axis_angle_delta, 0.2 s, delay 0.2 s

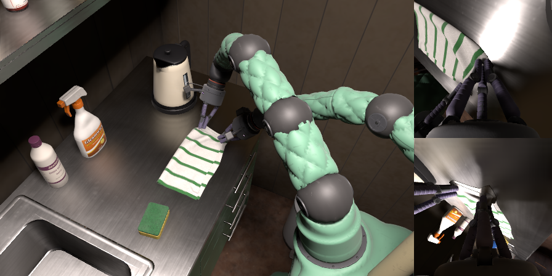R 294 536 928, -12 64 -76, 15 -74 -65, 4. L 320 629 928, -58 8 -81, 53 79 -30, 6. Camera -424 252 1857, 58 28 -77, 44 -90 0

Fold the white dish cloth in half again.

right position: 0.0 -0.2 4.7; rotation: -0.64 0.01 0.76 1.3; gripper: 0.0
left position: 0.1 0.3 4.5; rotation: 0.68 -0.60 0.43 1.1; gripper: 0.6
